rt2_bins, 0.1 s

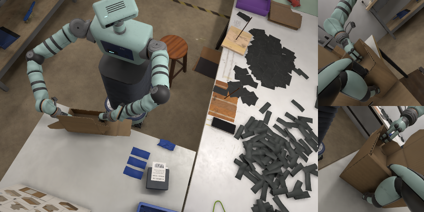R 541 -164 763, 7 -1 -100, -4 100 -1, 5, tips 11 31 103, 18 47 103, 4 51 104. L 470 33 793, 2 -10 -100, -25 96 -10, 0, tips 13 -31 103, 18 -41 105, 3 -40 103. Base. Camera 819 379 1992, -42 -4 -91, -30 95 10

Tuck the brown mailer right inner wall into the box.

0 127 128 129 130 121 128 255 128 128 128 128 128 128 128 127 128 128 128 128 128 128 128 255 128 128 128 128 128 128 128 128 128 128 128 128
